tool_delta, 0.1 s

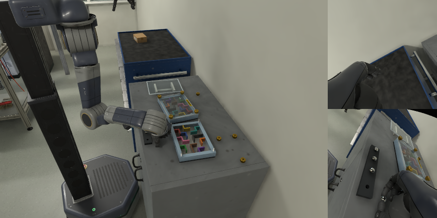R -21 641 623, 7 100 0, 9 0 100, 2, tips 17 34 106, 18 59 108, 6 43 69, -10 40 61, -21 39 55. L -233 260 1325, 0 100 0, -90 0 -45, 96, tips 15 12 123, 21 -106 124, 4 -106 125, -13 -107 122, -28 -104 102. Base. Camera 643, 0 60 80, 100 0 0

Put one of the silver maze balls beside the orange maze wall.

R500500500500500500498t500502499i501496498m500500498r500500499l500501498 L500500500500500500500 B500500500
